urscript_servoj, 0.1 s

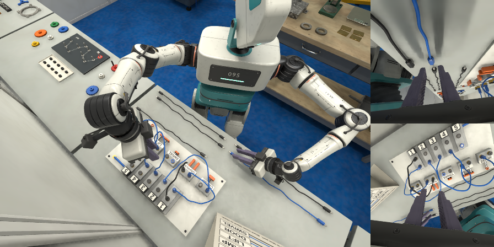R joints 125 17 -114 30 -50 115 81, 551 -230 1215, -8 19 -98, -90 -43 -1, 26. L joints 86 50 -105 96 -42 66 -94, 370 100 895, -39 -66 -65, 86 -52 0, 28. Torso joints 352. Base. Camera 737 -93 1767, -48 -9 -87, -19 98 0
servoj([2.1826, 0.3016, -1.9851, 0.5284, -0.8647, 2.0031, 1.4132]) # right
rq_move(202) # right
servoj([1.4935, 0.8693, -1.8297, 1.6776, -0.7298, 1.1536, -1.6378]) # left
rq_move(200) # left
set_torso([0.352])
set_base([0.000, 0.000, 0.0000])

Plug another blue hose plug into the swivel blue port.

servoj([1.4853, 0.8646, -1.8313, 1.6780, -0.7343, 1.1438, -1.6386]) # left
set_base([0.000, 0.000, -0.0003])
